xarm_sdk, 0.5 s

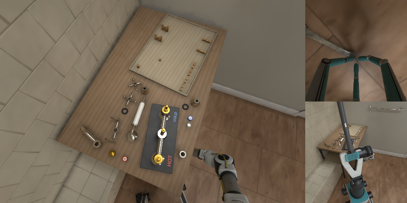R 453 -171 32, 1 0 -100, -34 -94 0, 16, tips 0 -14 200, 12 7 200, -12 7 200. Base. Camera 503 -22 1443, 34 -11 -93, -30 -95 0
arm.set_servo_cartesian([453.2, -171.3, 32.5, -179.8, -0.2, -19.6])
arm.set_gripper_position(76)
arm.move_thumb(0.0, -14.2, 199.5)
arm.move_index(12.2, 7.0, 199.8)
arm.move_middle(-12.2, 7.4, 199.6)
base.move(0.0, 0.0, 0.0)

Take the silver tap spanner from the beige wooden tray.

arm.set_servo_cartesian([454.0, -171.5, 20.9, -179.8, -0.2, -19.1])
arm.set_gripper_position(74)
arm.move_thumb(0.0, -14.3, 199.5)
arm.move_index(11.8, 6.6, 200.0)
arm.move_middle(-11.6, 6.8, 199.6)
base.move(0.0, 0.1, 0.0)
